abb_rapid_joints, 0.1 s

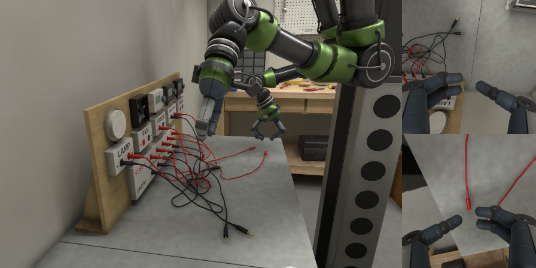R joints -14 -34 109 13 -111 24, 156 -186 868, 3 -4 -100, 99 -16 3, 21, tips 0 -19 129, 12 18 131, -12 18 130. L joints 28 -24 137 -29 -83 -117, 315 389 1075, 22 0 -97, 0 100 0, 20, tips 0 19 129, 12 -18 130, -12 -18 130. Torso joints 809. Base. Camera 225 874 1252, 18 -93 -33, -98 -18 -2
T_ROB_R: MoveAbsJ [-13.7,-33.7,108.7,13.0,-110.9,24.2], vmax, fine, tool0;
T_ROB_R: g_MoveTo 20.7;
T_ROB_R: Set_thumb [0.0,-19.5,129.4];
T_ROB_R: Set_index [11.5,18.2,130.9];
T_ROB_R: Set_middle [-11.5,18.5,130.2];
T_ROB_L: MoveAbsJ [27.8,-24.4,137.4,-29.5,-83.1,-117.2], vmax, fine, tool0;
T_ROB_L: g_MoveTo 20.4;
T_ROB_L: Set_thumb [0.0,19.4,129.2];
T_ROB_L: Set_index [11.5,-18.0,130.5];
T_ROB_L: Set_middle [-11.5,-18.3,130.5];
Set_torso [809.0];
Set_base [0.0,0.0,0.0];

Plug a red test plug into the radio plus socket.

T_ROB_R: MoveAbsJ [-13.9,-32.9,106.7,13.2,-110.3,24.2], vmax, fine, tool0;
T_ROB_R: g_MoveTo 20.6;
T_ROB_R: Set_thumb [0.0,-19.4,129.5];
T_ROB_R: Set_index [11.5,18.1,131.0];
T_ROB_R: Set_middle [-11.5,19.3,130.1];
T_ROB_L: Set_index [11.5,-18.5,130.2];
T_ROB_L: Set_middle [-11.5,-18.9,130.3];
Set_base [0.1,0.0,0.0];
